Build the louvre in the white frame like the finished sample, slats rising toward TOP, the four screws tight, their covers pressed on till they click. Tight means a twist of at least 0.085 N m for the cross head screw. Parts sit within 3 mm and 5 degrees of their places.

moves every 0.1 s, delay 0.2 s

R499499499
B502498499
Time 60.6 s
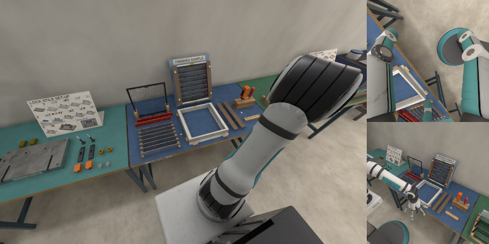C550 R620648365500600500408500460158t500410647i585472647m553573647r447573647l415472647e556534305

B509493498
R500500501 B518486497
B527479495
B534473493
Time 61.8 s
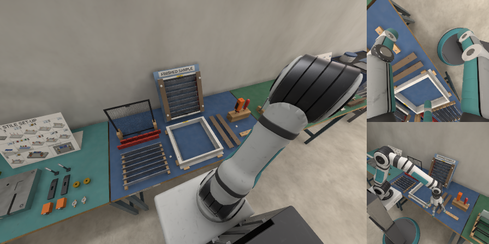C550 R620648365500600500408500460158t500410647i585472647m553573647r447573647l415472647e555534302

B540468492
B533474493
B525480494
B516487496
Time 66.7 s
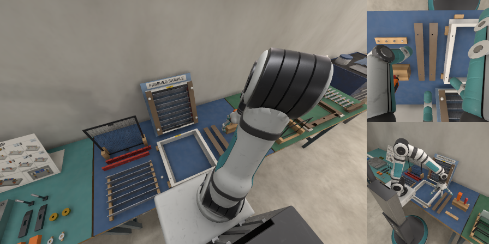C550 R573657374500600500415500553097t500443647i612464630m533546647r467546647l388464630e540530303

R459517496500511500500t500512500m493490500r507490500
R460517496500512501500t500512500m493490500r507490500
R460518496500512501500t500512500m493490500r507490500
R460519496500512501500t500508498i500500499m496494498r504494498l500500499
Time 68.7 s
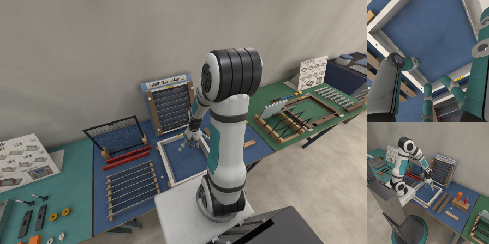C550 R514684370500600500460500592050t500467647i613464629m519526646r481526646l388464630e523534318

hold
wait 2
R492500497t500504500m498498500r502498500l499499499
R481501495t500507500m496495500r504495500
R469502493t500508500m494492500r506492500
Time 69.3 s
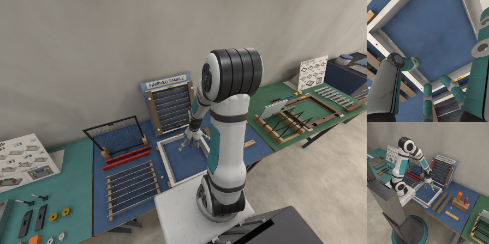C550 R514684370500600500460500592050t500467647i613464629m519526646r481526646l388464630e523534318

R461503492m497496500r503496500l499500499
R457502490t500505500m497496500r503496500
R456501490t500503499m499498499r502498499
R457502490t500510495i496501503m494492496r506492496l501501501
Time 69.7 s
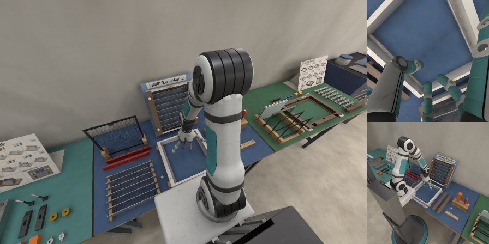C550 R502685367500600500460500592035t500475647i613464629m515521647r485521647l388463630e518535318

R458503490t500501500i500500499m499498500r501498500l499500498
R458503491t500504498i499500501m498497498r502497498l499500499
R457502492t500496503i503499498m502503502r498503502l497499497
R458502491m501502501r499502501l498499498
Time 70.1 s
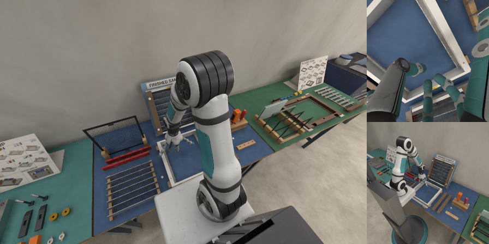C550 R483686363501600500460500592022t500482644i610464631m511516645r489516645l390465632e509537317

R458502490m501502502l496499496
R457502490
R456503491
R457503490l498499498
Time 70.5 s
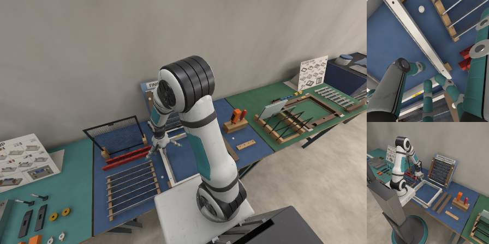C550 R464688360501600500460500592027t500479647i613463629m513518646r487518646l391465632e500540317

R458504489
R457504490
R458503491l496499496
R465502493
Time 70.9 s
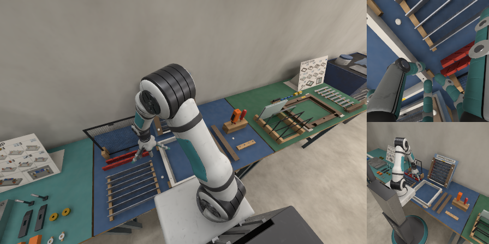C550 R445690355501600500460500592028t500479647i612463630m513518647r487518646l391465633e490544316

R476502494
R489500497
R498499499
hold
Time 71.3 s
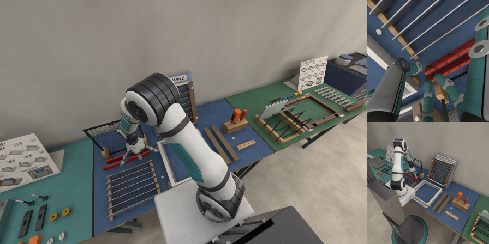C550 R430691352501600500460500592028t500478647i612463630m513518647r487518646l390465632e482549315

hold
R495503500
R488508501
R481513502500501500500
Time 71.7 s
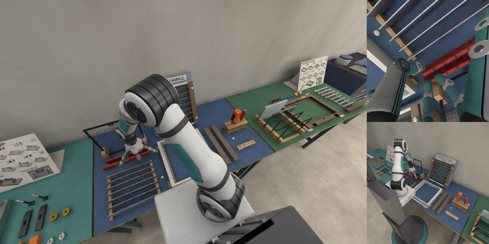C550 R429691352500600500460500592028t500478647i612464630m513518647r487518646l390465632e481549315

R475516503
R473518504
R472518504
R472518504
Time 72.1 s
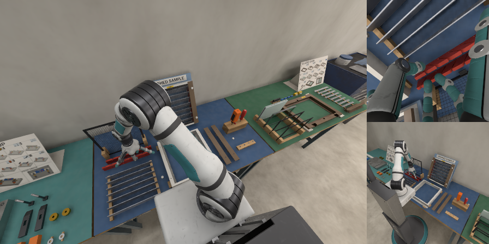C550 R421697353500600500461500592028t500478647i612464630m513518647r487518646l390465632e475556317

R474518503501501501500
R479514503
R485510503
R492504502
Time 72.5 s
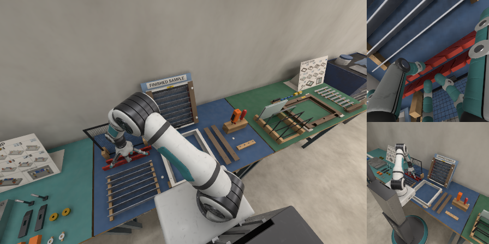C550 R409705355501600500461500592028t500478647i612464630m513518647r487518646l390465632e467566319

hold
hold
R502499499
hold
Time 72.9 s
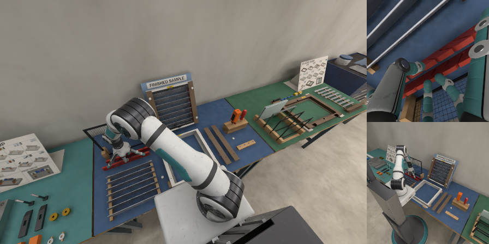C550 R404708356500600500462500592028t500478647i612464630m513518647r487518646l390465632e464571320

hold
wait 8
R500502499t500502500m499499500
R499505499t500503500m498497500r502497501
R499508499499500500500t500504498m498497498r501498499l497499497
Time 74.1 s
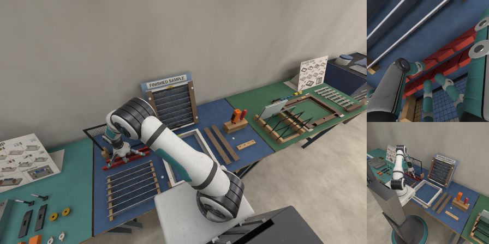C550 R404708356500600501461499592028t500478647i612464630m513518647r487518646l390465632e464571320

R499511498t500511494i498501502m494491495r506492496l500499499
R500513499t500501500i501500499m499499500r501498500l497499497
R501512499t500503499i500500499m499498499r502497499l497499497
R502509499t500506497i498501502m497495497r504494497l499500499
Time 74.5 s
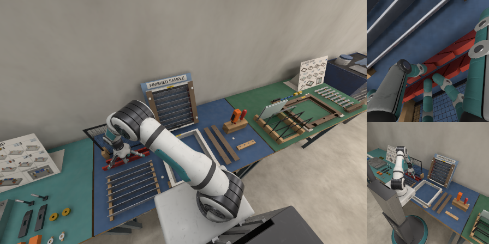C550 R403713355500600500462500592015t500486644i611464631m509513644r490514644l392465633e463574321

R501506499t500498501i502499498m501501501r499501501l496499496
R501503499t500495503m502503503
R502501499500499500500t500493504r497504503l496499497
Rt500496502r498502502l496498496
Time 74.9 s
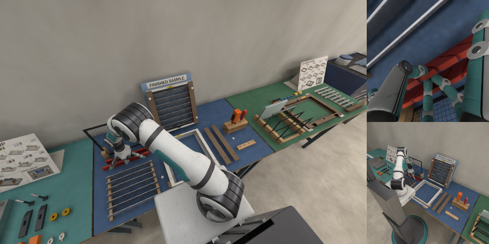C550 R403716355500600500462500592014t500486644i610464632m509512644r491512645l392465634e461577321

Rt500499500
Rr500500499l497499497
Rr500499499
Rt500502500m499498500r502498500
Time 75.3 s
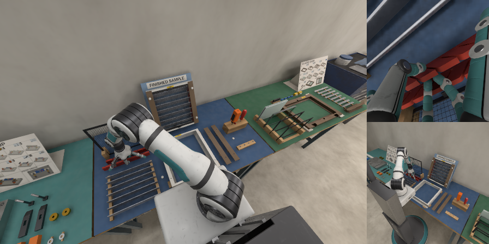C550 R403717355500600500461500592022t500481647i612463630m511515647r489515647l389464631e461577321

Rt500505500m497495499r503496500
hold
Rt500505500m496495500r503495500
Rt500505500m497496500r503496500
Rt500502499m499499499r501499499
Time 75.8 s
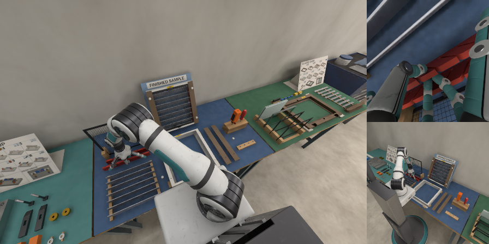C550 R403717355500600500461500592014t500485647i612463630m509512647r491512647l387464629e461577321

Rt500509495i499500501m496493495r505493495l503501502
R501500499t500516489i496501504m492487490r509488490l506502505
Rt500521485i493502506m489484487r511484487l506502505
Rt500520486i493503506r510485488l506502505
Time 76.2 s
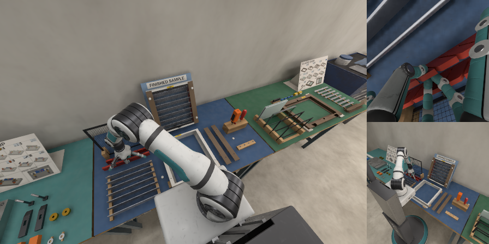C550 R403717355500600500461500592011t500486647i612463630m508511647r492511647l388464630e461577321

Ri494502505m490484488r510484489l506502505
Ri494502505m490484489l506502505
Ri494502504l506502504
Ri495502504l506502504
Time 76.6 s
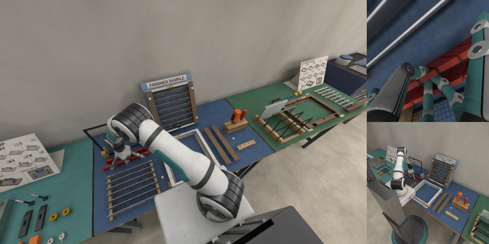C550 R403717355500600500461500592008t500488646i605466636m507510646r494510646l395466636e461577321

Rl507502504
Ri496501502m490484488l507502504
R502497500i499500500l507502504
Rt500519487l506502503
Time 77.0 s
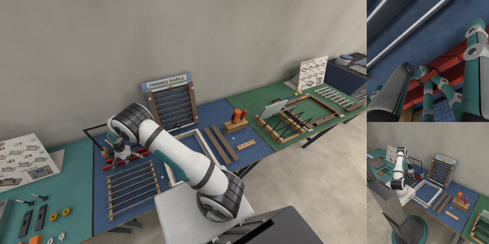C550 R403717355500600500461500592008t500488646i600468640m507510646r494510646l402468640e461577321

Ri497501501l505501502
R501499499i495502503r509484488
hold
R501497499i495502503
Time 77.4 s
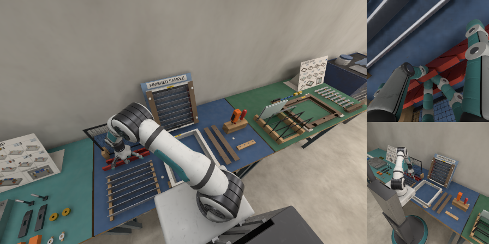C550 R403717355500600500461500592008t500488646i598468641m507510646r494510646l410471644e462577321

R501493500
R502488500
R503482499
R505475498
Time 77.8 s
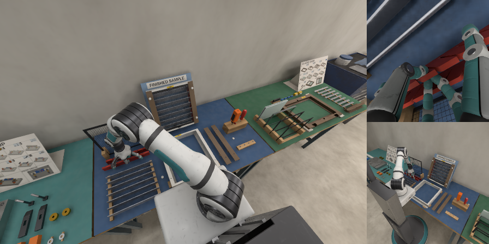C550 R403716355500600500461500592008t500488646i592470644m507510646r494510646l411471645e462576321

R507471497501501500500
R512471497501502500500m491483488r509484489
R520475497500504500500
R531481498499508500500
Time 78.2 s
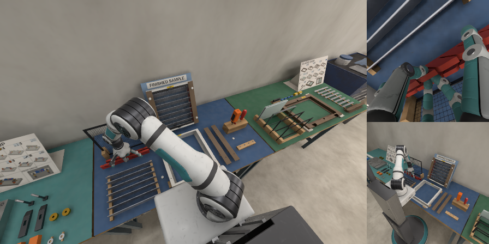C550 R405707355500600500461500592008t500488646i591471645m507510646r494510646l411471645e465569319

R540487499499512500500
R547492500500515500500
R551494500500516500500
R552496500500517499500
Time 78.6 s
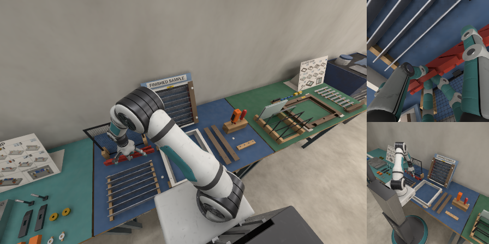C550 R417699354500600500472500596008t500488646i591471645m507510646r494510646l411471645e473558318

R551497500500517499500
R551497500500516500500
R552495501500516500500
R552494501500517499500
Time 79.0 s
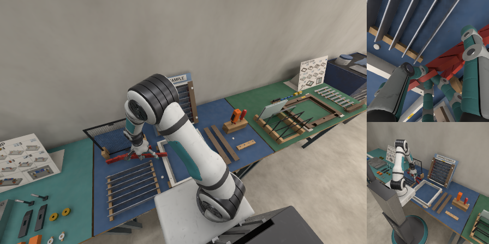C550 R438697354500600500496500600008t500488646i591471645m507510646r494510646l411471645e483550319

R552494501500517499500
R552495503500517500500
R551496506500517500500m492483488r508484489
R549498509500517499500
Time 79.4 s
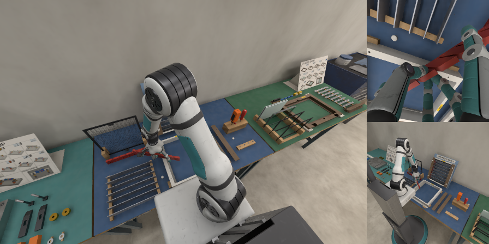C550 R459696355500600500521500598008t500488646i591471645m507510646r494510646l411471645e494544319

R548500511500518499500
R547500513500518499500
R546500514501518500500
R547500514501518500500
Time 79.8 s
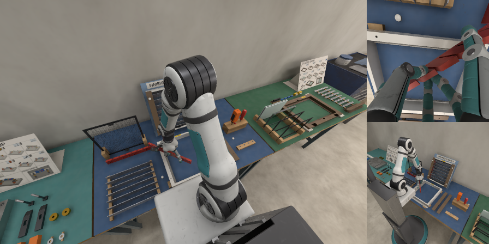C550 R480695359500600500546500589008t500488646i591471645m507510646r494510646l411471645e504541322

R549501514500518499500
R549501514500518499500
R548502514500518499500
R548501514500518499500
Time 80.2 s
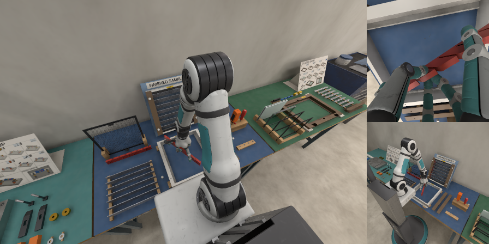C550 R500696365500600500568500573008t500488646i591471645m507510646r494510646l411471645e514540326

R548501513500518499500
R544501512501516500500r507483489
R537502510501513500500
R529504509500509499500
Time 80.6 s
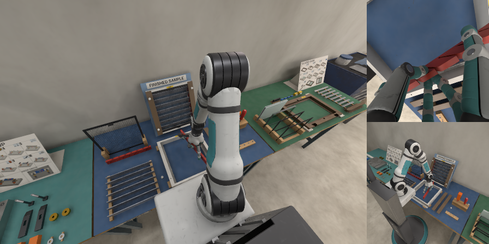C550 R520697371500600499585500552008t500488646i591471645m507510646r494510646l411471645e525541330

R520506508500505499500
R514506506500502499500
R511506504
R510505503
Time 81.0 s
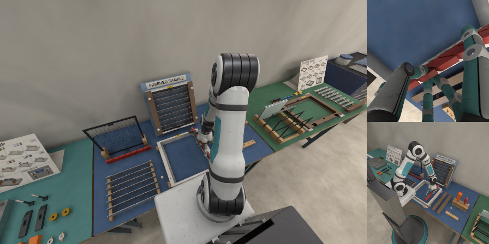C550 R533699375500600500592501540008t500488646i591471645m507509646r494509646l411471645e532543333

R507505502
R505502501501500500500
hold
R501499499
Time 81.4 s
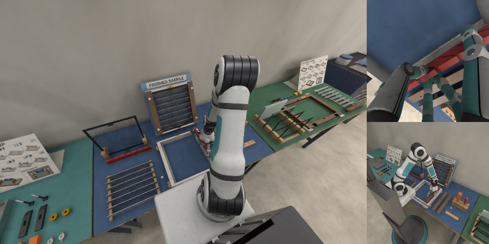C550 R537702377500600499592500539008t500488646i591471645m507509646r494509646l411471645e534546336

hold
hold
hold
hold
hold
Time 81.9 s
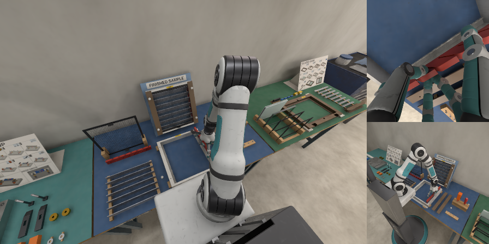C550 R537702377500600500592500539008t500488646i591471645m507509646r494509646l411471645e534546336

hold
R500500499
hold
R500499499
Rm493483488r506483489
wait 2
R500500499499500500500
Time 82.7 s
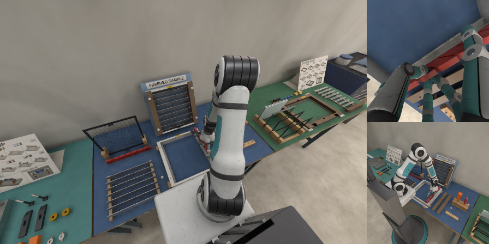C550 R537702377500600500592500539008t500487646i591471645m507509646r493509646l411471645e534546336

R501501499
R502502499498500501500
R502502499
R501503499499501501500
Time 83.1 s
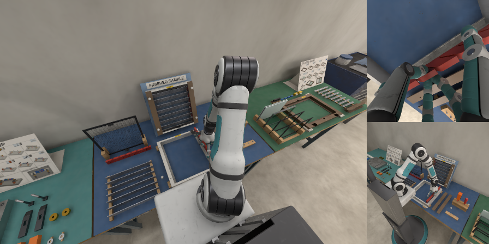C550 R537703377500600499592500539008t500487646i591471645m507509646r493509646l411471645e534547337

R500503499
R501503500
R501502500
R501502500
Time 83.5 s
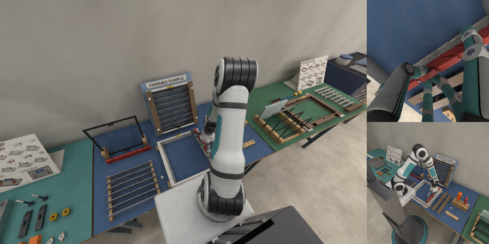C550 R538705377499600497592502538008t500487646i591471645m507509646r493509646l411471645e535548339

R500501500m494483489r506483489
R501502500502500501500
R501504499503500501500
R501505498
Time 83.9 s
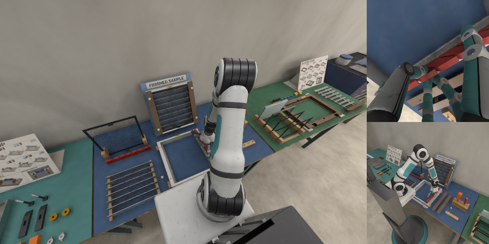C550 R538706377499600497592502538008t500487646i591471645m507509646r493509646l411471645e535549340

R500504498502500500500
R500503498
R501503498
hold
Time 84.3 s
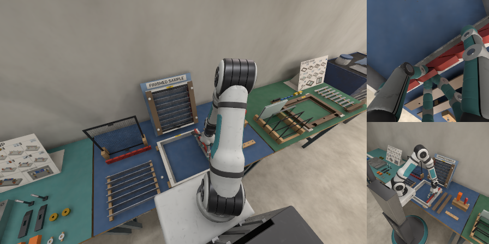C550 R538708377498600501592501538008t500487646i591471645m507509646r493509646l411471645e536550341

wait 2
R500499498
R500501498
R500502499
R501503499t501521487m494483489r505483490
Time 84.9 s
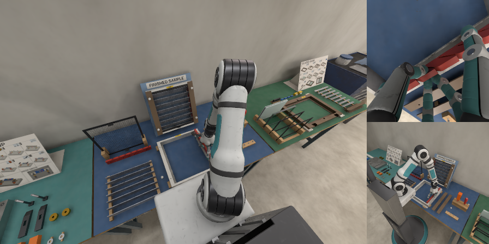C550 R538709377498600501592501538008t500487646i591471645m507509646r494509646l411471645e536551341

R501503498
R501503498
R501503498
hold
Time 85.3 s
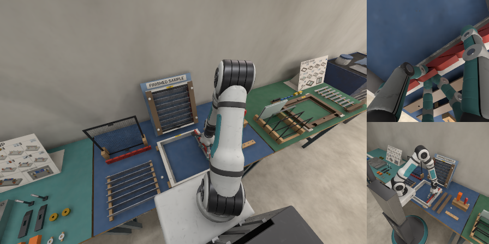C550 R538710377498600501592501538008t500487646i591471645m507509646r494509646l411471645e536552342

hold
hold
Rt501522486r504484491
hold
